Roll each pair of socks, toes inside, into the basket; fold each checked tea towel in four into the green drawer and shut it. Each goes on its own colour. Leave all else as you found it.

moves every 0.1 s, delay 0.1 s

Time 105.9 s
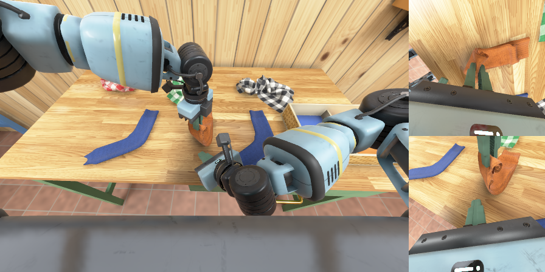C555 R499599301455562565582499557000e593551296 L496593326500600500553499585008e427516297 E500555

L493476511500488500500
L493478510500489500500
L495488506499493500500
hold
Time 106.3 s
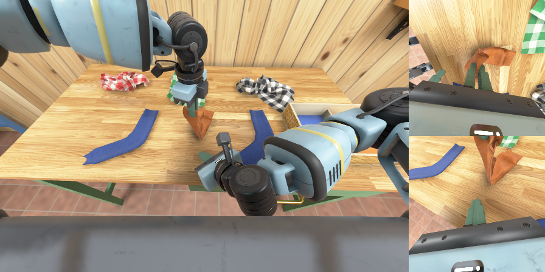C555 R499598301455562565582499557000e593550296 L493582331500600501538499593008e426510295 E500555

L500500500
hold
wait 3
R500500500500499500500
R499500500501498499500
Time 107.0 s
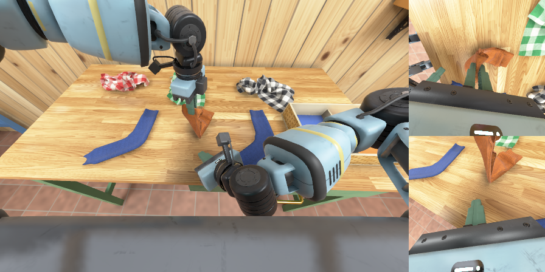C555 R499599301455562565582499557000e593550296 L492581331500600500536500593008e426510295 E500555

R499500500501497498500e502502499
R498500501502496497500e503504499
R498501501502495497500e503503499
R498500501503493496500e504502499
